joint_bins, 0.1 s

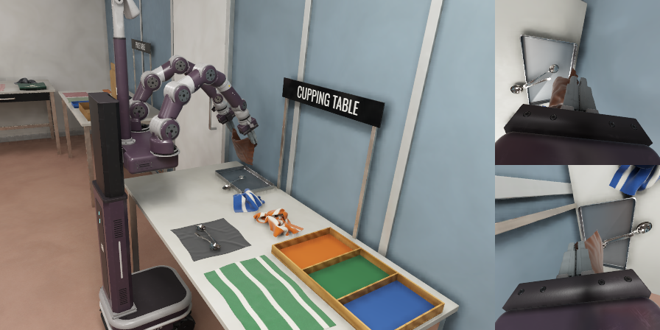R joints -10 24 25 86 -17 18 -64, 586 -117 286, 47 -1 -88, -88 1 -47, 6. L joints -10 27 20 88 -15 17 -68, 588 115 285, 47 -1 -88, 88 -1 47, 5. Torso joints 805. Base. Camera -507 -1696 885, 52 77 -36, 84 -54 6

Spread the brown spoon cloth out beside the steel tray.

127 125 129 130 125 127 131 10 128 125 129 131 127 127 129 11 128 118 130 128
